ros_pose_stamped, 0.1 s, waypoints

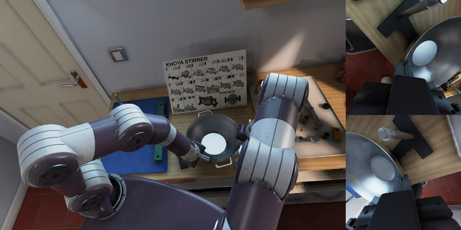R 464 -145 108, 0 33 -94, -3 -94 -33, 4. L 356 5 108, 30 -9 -95, 91 -29 31, 6. Base. Camera 29 -152 937, 49 34 -80, 35 -92 -18
right_pose: {position: {x: 0.4638, y: -0.1446, z: 0.1076}, orientation: {x: -0.986, y: 0.014, z: 0.002, w: 0.166}}
right_gripper: {position: 0.0039}
left_pose: {position: {x: 0.3556, y: 0.0051, z: 0.1084}, orientation: {x: 0.797, y: 0.583, z: 0.093, w: 0.126}}
left_gripper: {position: 0.0057}
base: {forward: 0.0000, left: 0.0000, turn_left: 0.000}

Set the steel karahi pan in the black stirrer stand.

right_pose: {position: {x: 0.4664, y: -0.1457, z: 0.0976}, orientation: {x: -0.984, y: 0.025, z: -0.003, w: 0.175}}
right_gripper: {position: 0.0001}
left_pose: {position: {x: 0.3556, y: 0.0051, z: 0.1004}, orientation: {x: 0.797, y: 0.580, z: 0.099, w: 0.136}}
left_gripper: {position: 0.0000}
base: {forward: 0.0003, left: -0.0006, turn_left: 0.000}
